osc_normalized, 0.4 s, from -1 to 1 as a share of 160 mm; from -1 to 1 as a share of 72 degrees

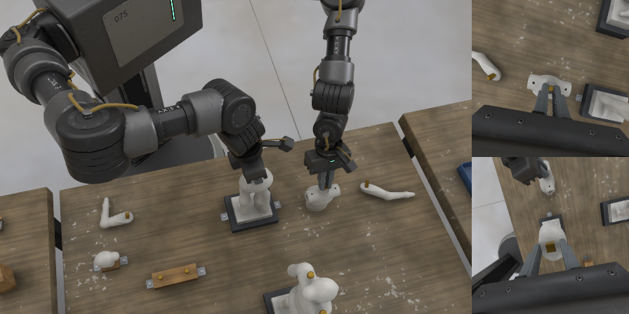R 546 -43 273, 11 18 -98, 85 -52 0, 36. L 667 120 131, 33 -19 -93, -50 -87 0, 10. Base. Camera 793 -386 1149, -31 34 -89, 71 70 2

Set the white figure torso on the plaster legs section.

[-0.038, -0.056, 0.217, 0.000, 0.002, -0.001, 0.29, -0.090, 0.059, 0.394, 0.000, 0.000, 0.000, 1.00, 0.000, 0.000, 0.000]
